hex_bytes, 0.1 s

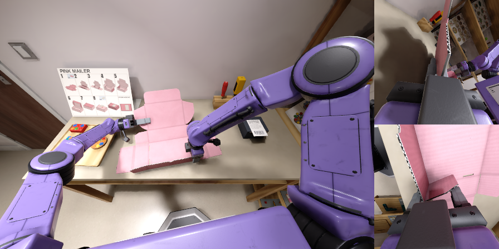R 33 575 290, -3 99 10, -21 -11 97, 62. L -220 531 476, 98 0 21, 15 -71 -68, 7. Base. Camera 617, 0 77 64, 100 0 0

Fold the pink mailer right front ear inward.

7C97F47F5800800800564800800800800800800FEA800800800
